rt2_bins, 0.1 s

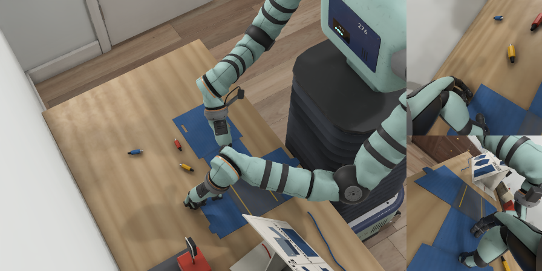R 432 -49 774, 1 1 -100, 34 94 1, 41, tips 12 12 104, 18 66 106, 3 66 106. L 556 59 762, -16 4 -99, -96 23 17, 24, tips 13 -15 90, 13 -65 92, 5 -37 63. Base. Camera 789 635 2042, -22 -50 -84, -88 48 -6

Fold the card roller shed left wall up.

0 128 128 128 128 128 128 138 129 129 129 128 128 128 128 128 128 127 128 128 128 128 128 179 128 128 128 128 128 128 128 128 128 128 128 128
